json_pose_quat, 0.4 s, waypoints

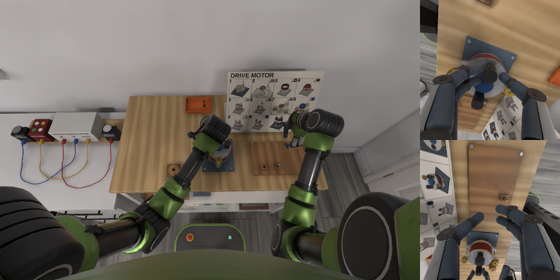R 477 -313 1041, 0 0 -100, -98 -22 0, 20, tips 0 -19 145, 12 18 146, -12 18 147. L 488 -1 994, 0 0 -100, 96 27 0, 30, tips 0 24 145, 12 -23 146, -12 -23 147. Base. Head 0 62. Camera 97 -1 1755, 47 0 -88, 0 -100 0
{"right": {"position": [0.477, -0.313, 1.041], "rotation": [0.001, 0.780, -0.626, -0.001], "gripper": 0.020, "thumb": [0.000, -0.019, 0.145], "index": [0.012, 0.018, 0.146], "middle": [-0.012, 0.018, 0.147]}, "left": {"position": [0.488, -0.001, 0.994], "rotation": [0.003, 0.603, 0.797, -0.001], "gripper": 0.030, "thumb": [0.000, 0.024, 0.145], "index": [0.012, -0.023, 0.146], "middle": [-0.012, -0.023, 0.147]}, "base": [0.000, 0.000, 0.000], "head": [-0.001, 1.082]}

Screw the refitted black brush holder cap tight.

{"right": {"index": [0.012, 0.017, 0.146], "middle": [-0.012, 0.019, 0.147]}, "left": {"position": [0.488, 0.001, 0.994], "rotation": [0.002, 0.384, 0.923, 0.003], "thumb": [0.000, 0.024, 0.146]}}
